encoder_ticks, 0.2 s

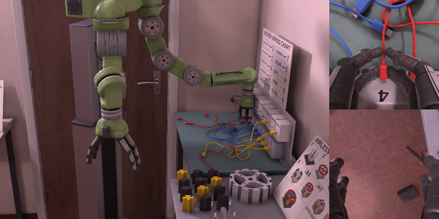R joints 63 5 88 23 111 158 44, 297 -617 297, 0 0 -100, 100 7 0, 126, tips 18 -74 147, 18 74 147, -18 74 147, -18 -74 147. L joints 29 20 27 46 40 -117 -57, 519 438 48, -3 -4 -100, -40 92 -2, 2, tips 18 9 146, 18 -9 146, -18 -13 147, -18 12 147. Torso joints 822. Base. Camera 847 -1629 918, -33 87 -37, 93 36 1
2763,2110,3044,2315,3311,3850,2549,126,18,-74,147,18,74,147,-18,74,147,-18,-74,147,2383,2271,2354,2576,2508,715,1404,2,18,9,146,18,-9,146,-18,-13,147,-18,12,147,822,0,0,2048

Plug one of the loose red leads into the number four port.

2763,2110,3044,2315,3311,3850,2549,126,18,-74,147,18,74,147,-18,74,147,-18,-74,147,2383,2272,2354,2576,2508,716,1403,0,18,5,146,18,-6,147,-18,-10,146,-18,9,146,822,0,0,2048
